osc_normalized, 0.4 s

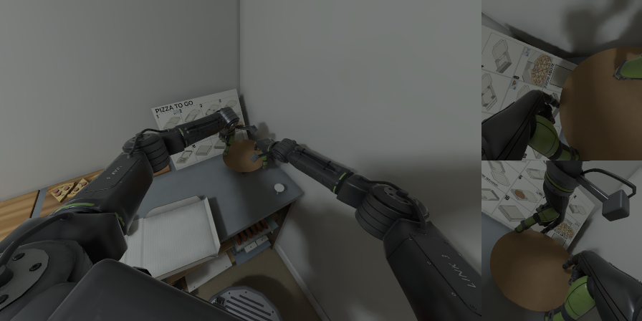R 641 124 912, 20 15 -97, 76 60 25, 58, tips 14 -3 124, 15 96 125, 6 44 74, -10 40 66, -22 39 60. L 652 286 910, -21 16 -96, -96 -23 17, 58, tips 15 2 125, 14 -97 125, 6 -44 74, -10 -40 66, -21 -39 60. Base. Head 19 46. Camera 103 28 1446, 66 23 -72, 33 -95 0

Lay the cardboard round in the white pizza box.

[-0.206, -0.011, 0.117, 0.006, 0.013, 0.000, -0.16, 0.006, 0.005, 0.004, 0.000, 0.000, 0.000, 0.000, 0.000, 0.000, 0.000, 0.000, 0.000, 0.000, 0.000, 0.000, -0.203, -0.010, 0.121, 0.000, 0.000, 0.000, -0.17, 0.000, 0.000, 0.000, 0.009, 0.010, 0.001, 0.000, 0.000, 0.000, 0.000, 0.000, 0.000, 0.000, 0.000, 0.000, 0.000, 0.000, 0.000, 0.000, 0.000]
